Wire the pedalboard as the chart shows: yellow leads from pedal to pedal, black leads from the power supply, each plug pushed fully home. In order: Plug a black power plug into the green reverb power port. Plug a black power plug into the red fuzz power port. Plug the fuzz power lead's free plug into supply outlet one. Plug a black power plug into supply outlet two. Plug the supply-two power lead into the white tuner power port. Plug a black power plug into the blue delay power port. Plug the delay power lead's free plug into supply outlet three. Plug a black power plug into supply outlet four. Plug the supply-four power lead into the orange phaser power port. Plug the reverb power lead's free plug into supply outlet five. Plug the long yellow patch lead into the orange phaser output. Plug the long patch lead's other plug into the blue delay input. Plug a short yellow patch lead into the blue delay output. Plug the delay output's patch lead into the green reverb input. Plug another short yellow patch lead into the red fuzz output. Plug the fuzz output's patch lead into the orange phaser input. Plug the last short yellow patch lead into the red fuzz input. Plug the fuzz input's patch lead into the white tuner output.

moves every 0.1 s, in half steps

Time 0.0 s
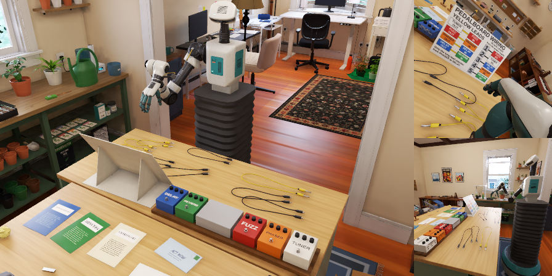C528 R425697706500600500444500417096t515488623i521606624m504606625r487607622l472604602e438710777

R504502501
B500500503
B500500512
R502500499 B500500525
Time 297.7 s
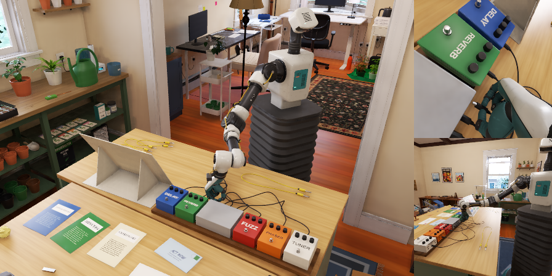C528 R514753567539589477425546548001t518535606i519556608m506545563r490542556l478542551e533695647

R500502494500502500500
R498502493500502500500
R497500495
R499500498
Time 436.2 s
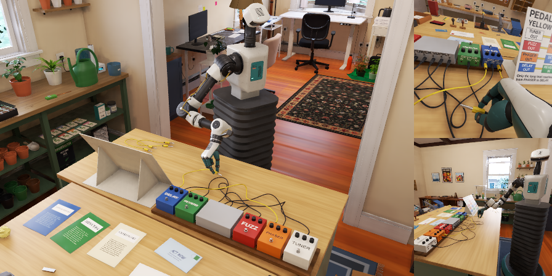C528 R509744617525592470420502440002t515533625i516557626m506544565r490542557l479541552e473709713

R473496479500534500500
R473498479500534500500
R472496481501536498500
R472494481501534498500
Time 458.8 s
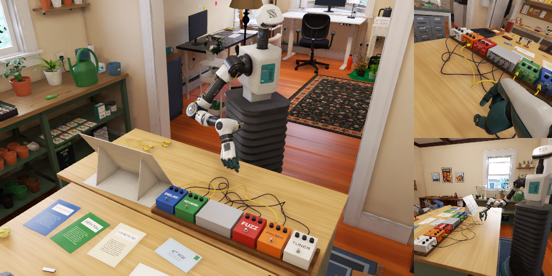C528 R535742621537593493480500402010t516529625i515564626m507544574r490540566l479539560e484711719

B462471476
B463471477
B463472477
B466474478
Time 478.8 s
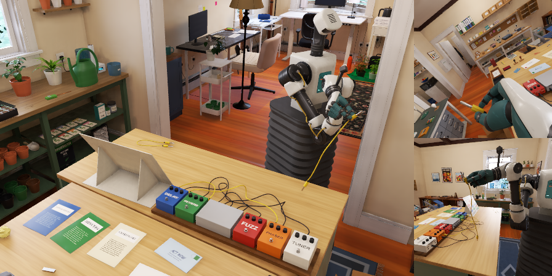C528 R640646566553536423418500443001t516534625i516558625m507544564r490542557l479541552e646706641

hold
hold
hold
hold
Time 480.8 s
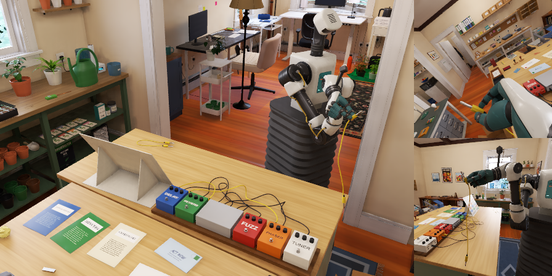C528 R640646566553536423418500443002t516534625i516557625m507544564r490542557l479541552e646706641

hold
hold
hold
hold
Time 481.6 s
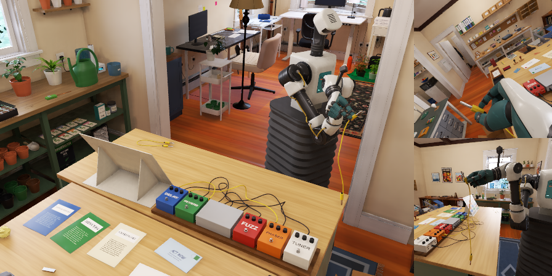C528 R640646566553536423418500443002t515534625i516557625m507544564r490542557l479541552e646706641

hold
hold
hold
hold
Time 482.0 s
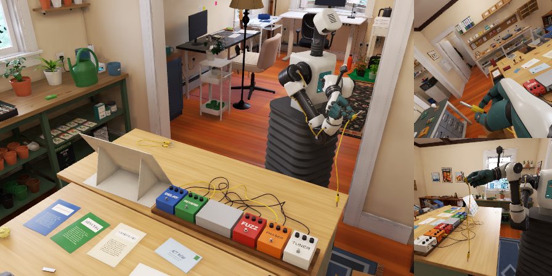C528 R640646566553536423418500443002t515534625i516557625m507544564r490542557l479541552e646706641

hold
hold
Rt502509498
hold
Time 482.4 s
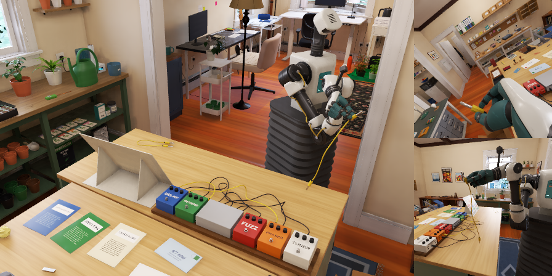C528 R640646566553536423418500443002t515534625i516557625m507544564r490542557l479541552e646706641

hold
hold
hold
hold
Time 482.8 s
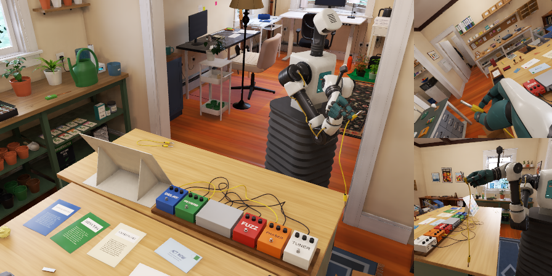C528 R640646566553536423418500443002t516534625i516557625m507544564r490542557l479541552e646706641

hold
hold
hold
hold
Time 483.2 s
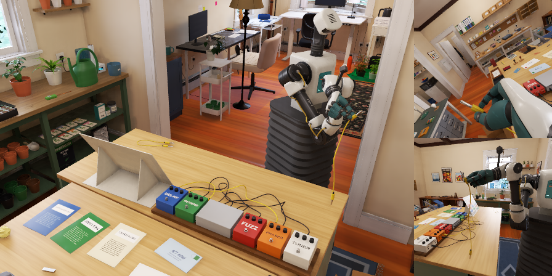C528 R640646566553536423418500443002t516534625i516557625m507544564r490542557l479541552e646706641

hold
hold
hold
hold
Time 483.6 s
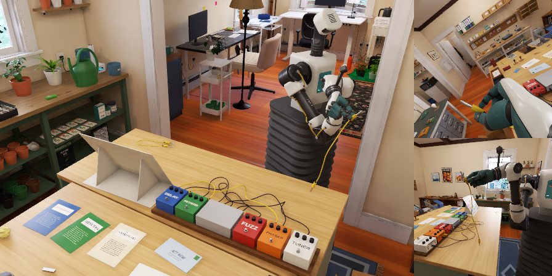C528 R640646566553536423418500443002t516534625i516557625m507544564r490542557l479541552e646706641

hold
hold
hold
hold
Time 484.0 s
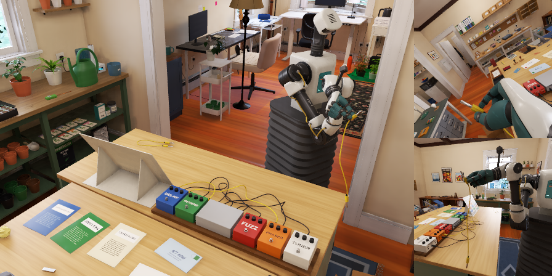C528 R640646566553536423418500443002t516534625i516557625m507544564r490542557l479541552e646706641

hold
hold
hold
hold
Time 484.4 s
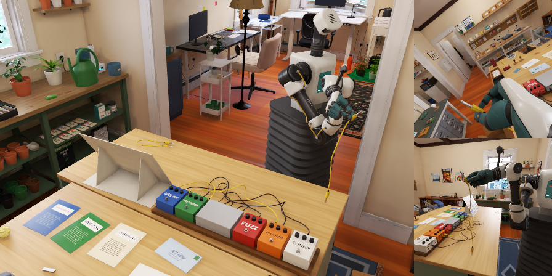C528 R640646566553536423418500443002t516534625i516557625m507544564r490542557l479541552e646706641

hold
hold
hold
Rt500509497
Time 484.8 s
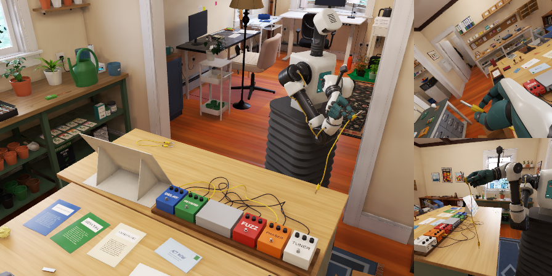C528 R640646566553536423418500443002t516534625i516557625m507544564r490542557l479541552e646706641

hold
hold
hold
hold
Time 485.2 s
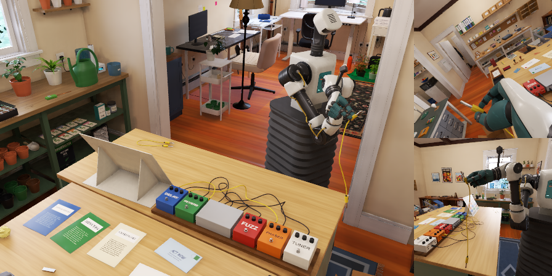C528 R640646566553536423418500443001t516534625i516557625m507544564r490542557l479541552e646706641

hold
hold
hold
hold
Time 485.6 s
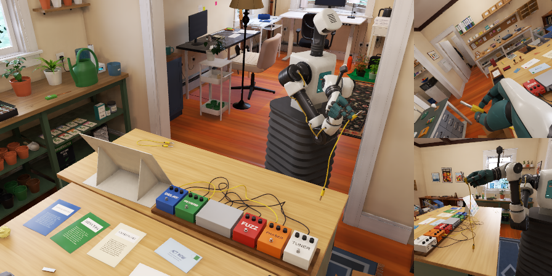C528 R640646566553536423418500443001t516534625i516557625m507544564r490542557l479541552e646706641

hold
hold
hold
hold
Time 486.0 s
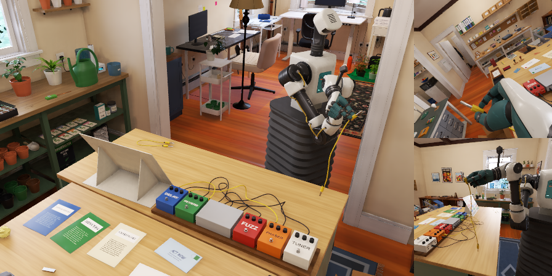C528 R640646566553536423418500443001t516534625i516557625m507544564r490542557l479541552e646706641

hold
hold
hold
hold
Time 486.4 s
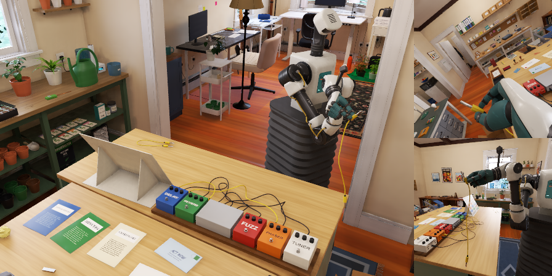C528 R640646566553536423418500443001t516534625i516557625m507544564r490542557l479541552e646706641

hold
hold
hold
hold
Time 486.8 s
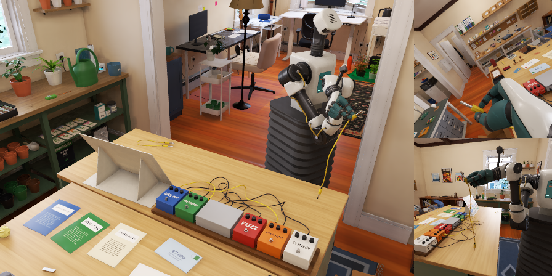C528 R640646566553536423418500443001t516534625i516557625m507544564r490542557l479541552e646706641

hold
hold
hold
hold
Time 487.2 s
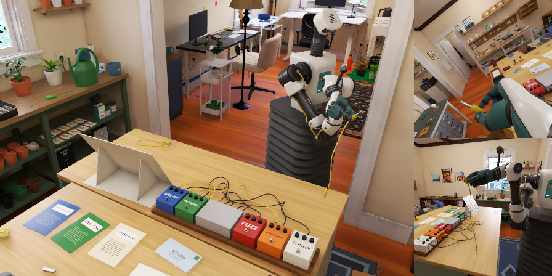C528 R640646566553536423418500443001t516534625i516557625m507544564r490542557l479541552e646706641

hold
hold
hold
hold
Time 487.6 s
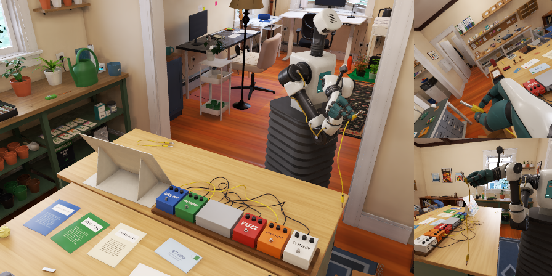C528 R640646566553536423418500443001t516534625i516557625m507544564r490542557l479541552e646706641

hold
hold
hold
hold
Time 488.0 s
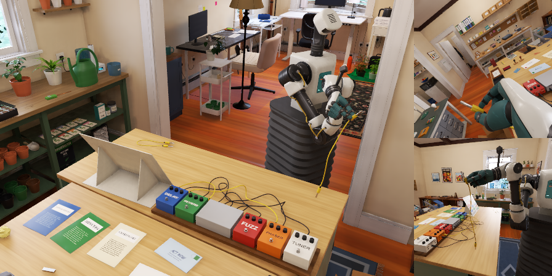C528 R640646566553536423418500443001t516534625i516557625m507544564r490542557l479541552e646706641

hold
hold
hold
hold
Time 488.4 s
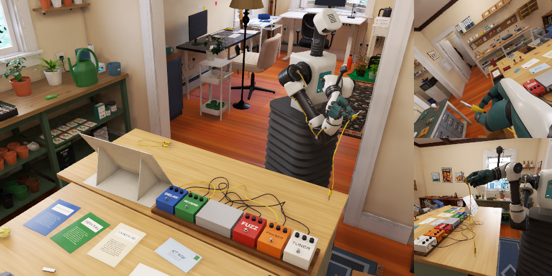C528 R640646566553536423418500443001t516534625i516557625m507544564r490542557l479541552e646706641

hold
hold
hold
hold
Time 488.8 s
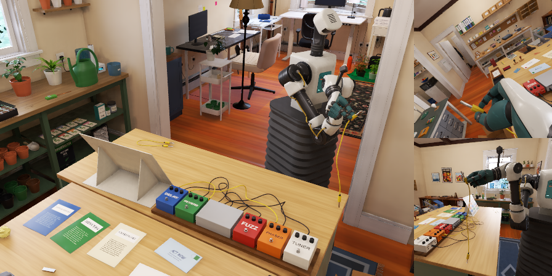C528 R640646566553536423418500443001t516534625i516557625m507544564r490542557l479541552e646706641

hold
hold
hold
hold
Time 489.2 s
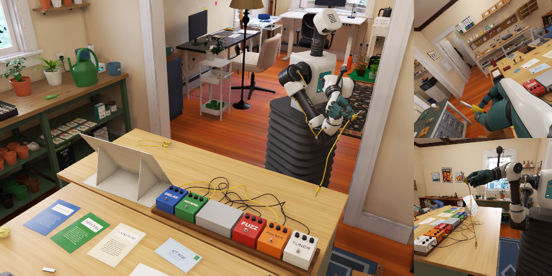C528 R640646566553536423418500443001t516534625i516557625m507544564r490542557l479541552e646706641

hold
hold
hold
hold
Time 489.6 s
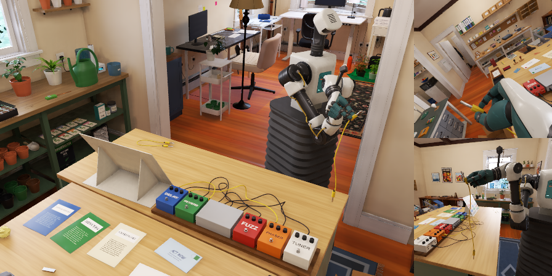C528 R640646566553536423418500443001t516534625i516557625m507544564r490542557l479541552e646706641

hold
hold
hold
hold
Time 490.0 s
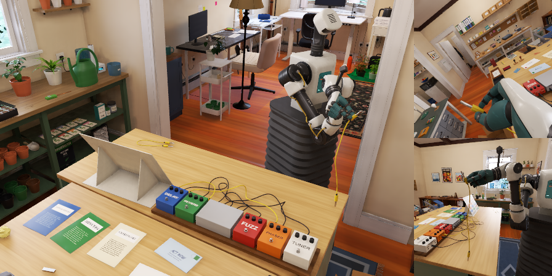C528 R640646566553536423418500443001t516534625i516557625m507544564r490542557l479541552e646706641

hold
hold
hold
hold
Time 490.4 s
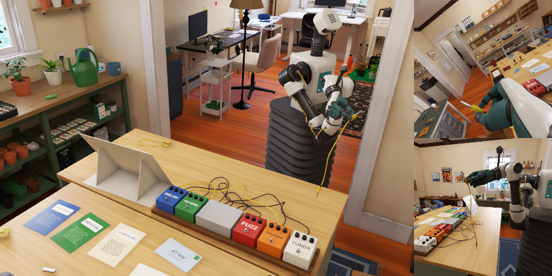C528 R640646566553536423418500443001t516534625i516557625m507544564r490542557l479541552e646706641

hold
hold
hold
hold
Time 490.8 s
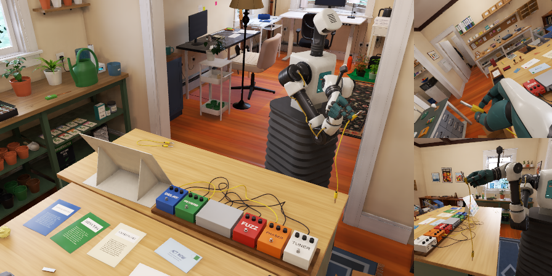C528 R640646566553536423418500443001t516534625i516557625m507544564r490542557l479541552e646706641

hold
hold
hold
hold
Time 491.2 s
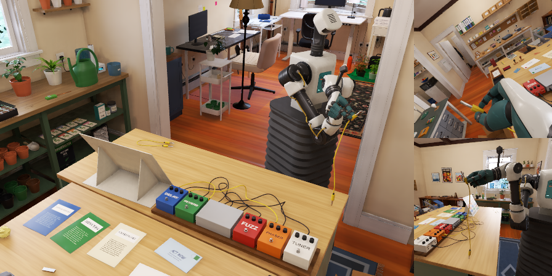C528 R640646566553536423418500443001t516534625i516557625m507544564r490542557l479541552e646706641

hold
hold
hold
hold
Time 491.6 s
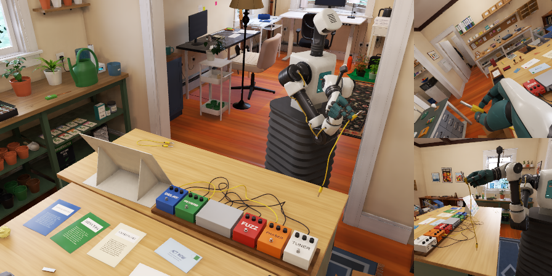C528 R640646566553536423418500443001t516534625i516557625m507544564r490542557l479541552e646706641

hold
hold
hold
hold
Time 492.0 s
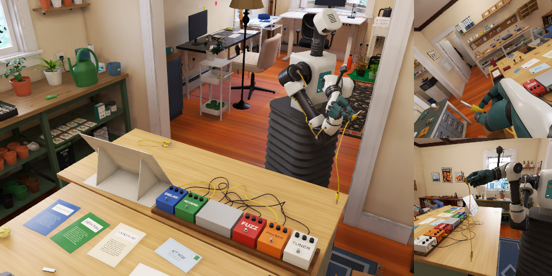C528 R640646566553536423418500443001t516534625i516557625m507544564r490542557l479541552e646706641

hold
hold
hold
hold
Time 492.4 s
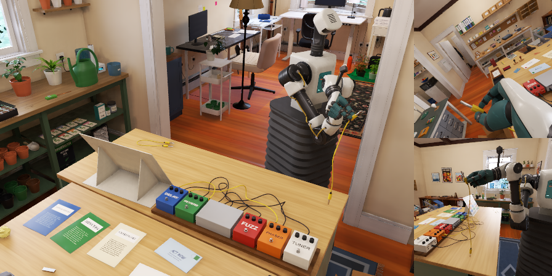C528 R640646566553536423418500443001t516534625i516557625m507544564r490542557l479541552e646706641

hold
hold
hold
Rt502508498
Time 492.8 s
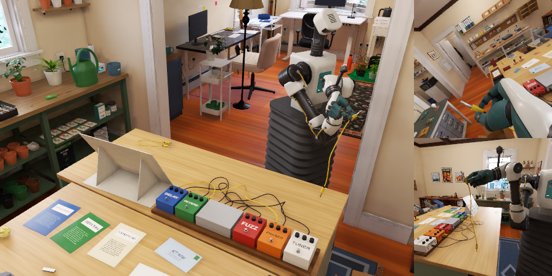C528 R640646566553536423418500443001t516535625i516557625m507544564r490542557l479541552e646706641

hold
hold
hold
hold
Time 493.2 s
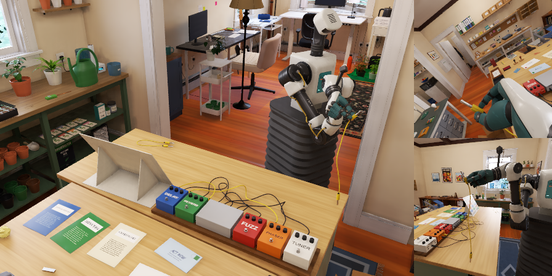C528 R640646566553536423418500443002t517534625i516557625m507544564r490542557l479541552e646706641

hold
hold
hold
hold
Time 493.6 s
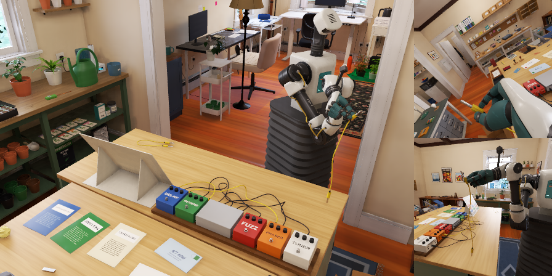C528 R640646566553536423418500443002t517534625i516557625m507544564r490542557l479541552e646706641

hold
hold
hold
hold
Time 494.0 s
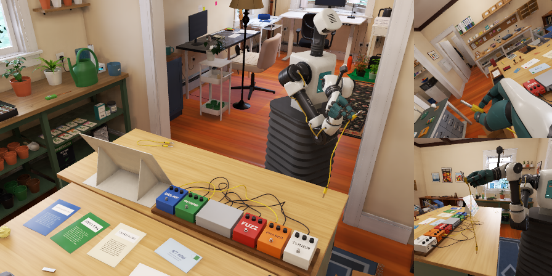C528 R640646566553536423418500443002t517534625i516557625m507544564r490542557l479541552e646706641

hold
hold
hold
Rt500509498
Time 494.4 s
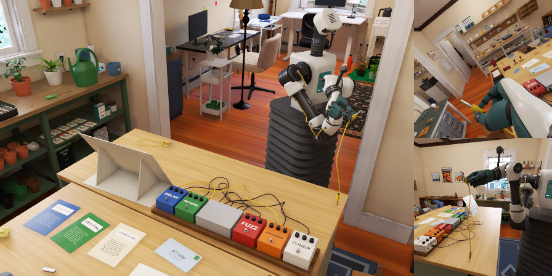C528 R640646566553536423418500443002t517534625i516557625m507544564r490542557l479541552e646706641

hold
hold
hold
hold
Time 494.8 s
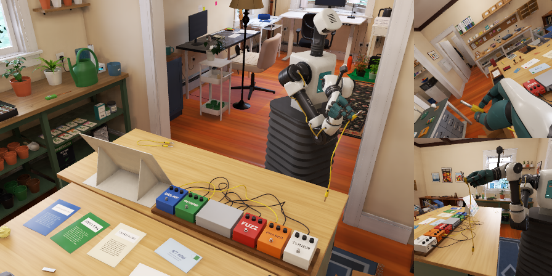C528 R640646566553536423418500443001t516534625i516557625m507544564r490542557l479541552e646706641

hold
hold
hold
hold
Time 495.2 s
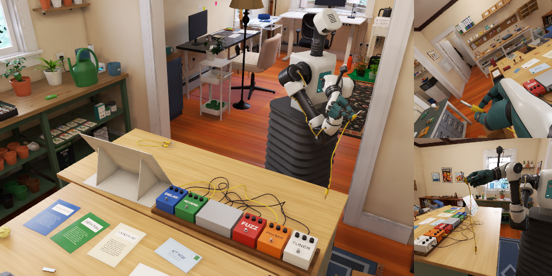C528 R640646566553536423418500443001t516534625i516557625m507544564r490542557l479541552e646706641

hold
hold
hold
hold
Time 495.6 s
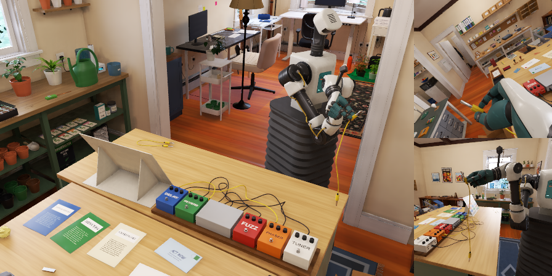C528 R640646566553536423418500443001t516534625i516557625m507544564r490542557l479541552e646706641

hold
hold
hold
hold
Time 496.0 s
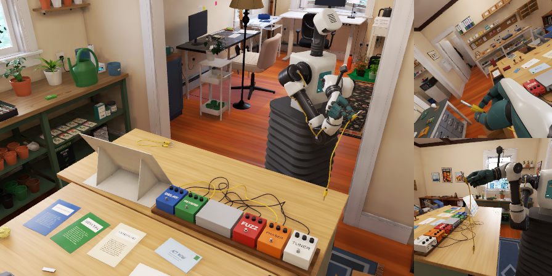C528 R640646566553536423418500443001t516534625i516557625m507544564r490542557l479541552e646706641

hold
hold
hold
hold
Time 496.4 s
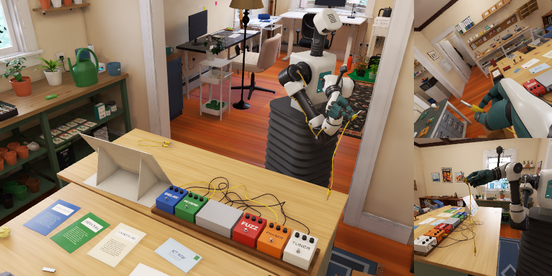C528 R640646566553536423418500443001t516534625i516557625m507544564r490542557l479541552e646706641

hold
hold
hold
hold
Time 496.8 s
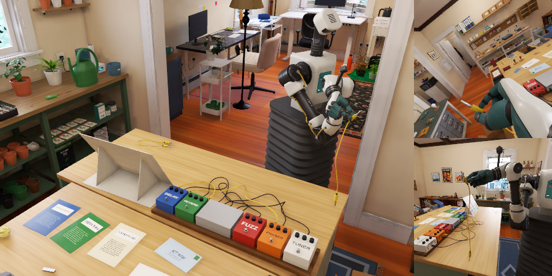C528 R640646566553536423418500443001t516534625i516557625m507544564r490542557l479541552e646706641

hold
hold
hold
hold
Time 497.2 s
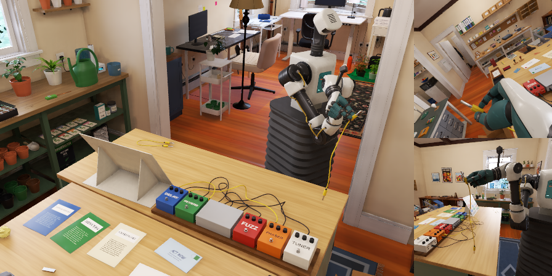C528 R640646566553536423418500443001t516534625i516557625m507544564r490542557l479541552e646706641

hold
hold
hold
hold
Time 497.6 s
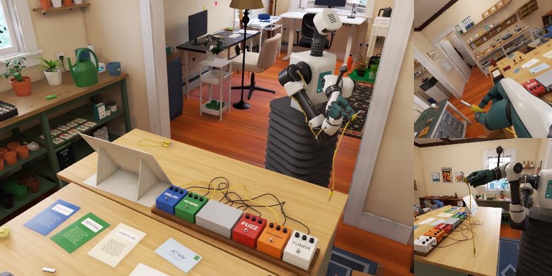C528 R640646566553536423418500443001t516534625i516557625m507544564r490542557l479541552e646706641

hold
hold
hold
hold
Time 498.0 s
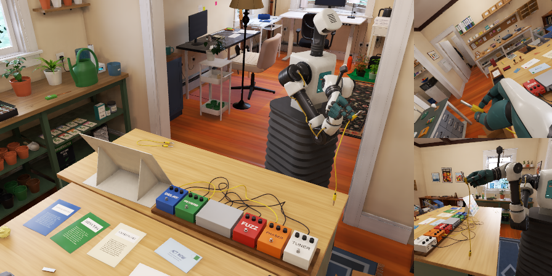C528 R640646566553536423418500443001t516534625i516557625m507544564r490542557l479541552e646706641

hold
hold
hold
hold
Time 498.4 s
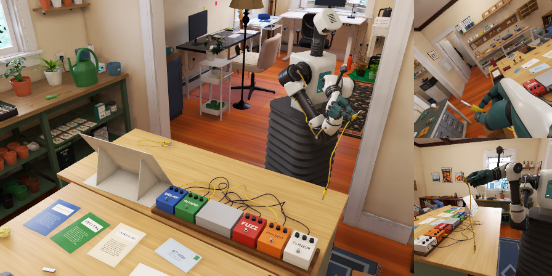C528 R640646566553536423418500443001t516534625i516557625m507544564r490542557l479541552e646706641

hold
hold
hold
hold
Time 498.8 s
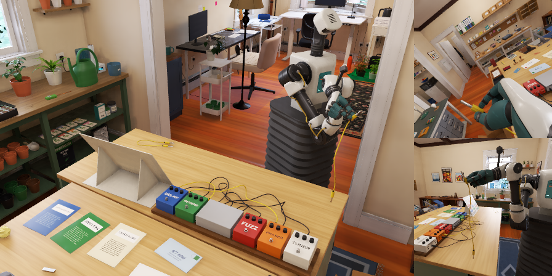C528 R640646566553536423418500443001t516534625i516557625m507544564r490542557l479541552e646706641

hold
hold
hold
hold
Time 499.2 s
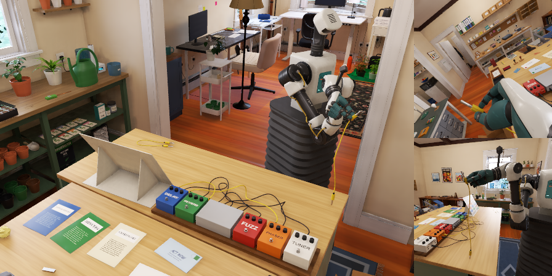C528 R640646566553536423418500443001t516534625i516557625m507544564r490542557l479541552e646706641

hold
hold
hold
hold
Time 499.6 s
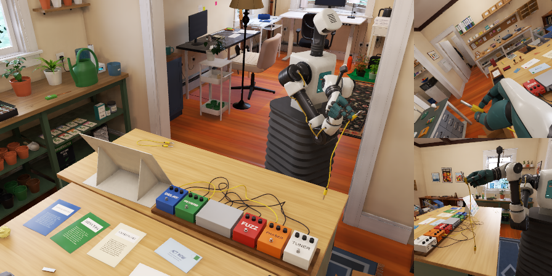C528 R640646566553536423418500443001t516534625i516557625m507544564r490542557l479541552e646706641

hold
hold
hold
hold
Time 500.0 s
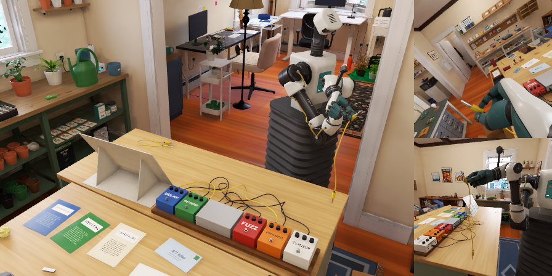C528 R640646566553536423418500443001t516534625i516557625m507544564r490542557l479541552e646706641

hold
hold
hold
hold
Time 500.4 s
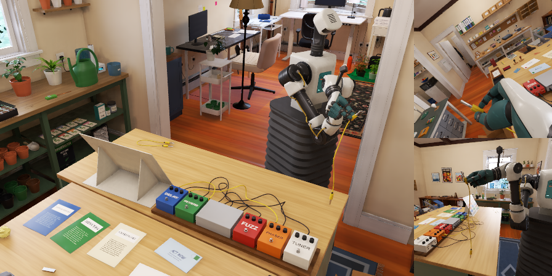C528 R640646566553536423418500443001t516534625i516557625m507544564r490542557l479541552e646706641

hold
hold
hold
hold
